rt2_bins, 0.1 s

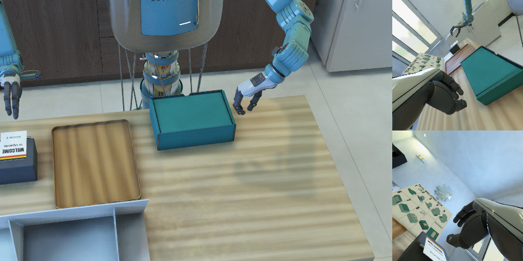R 428 -528 948, 86 -5 -51, 50 -3 86, 31, tips 15 24 125, 21 70 125, 4 70 125. L 549 150 960, 0 -5 -100, -12 99 -5, 12, tips 15 -33 124, 21 -60 125, 4 -60 125. Base. Camera 1746 -354 2222, -66 19 -73, 23 97 5

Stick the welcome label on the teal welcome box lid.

0 128 128 128 128 128 128 173 128 128 128 128 128 128 128 128 128 128 128 128 128 128 128 223 128 128 128 128 128 128 128 128 128 114 125 128
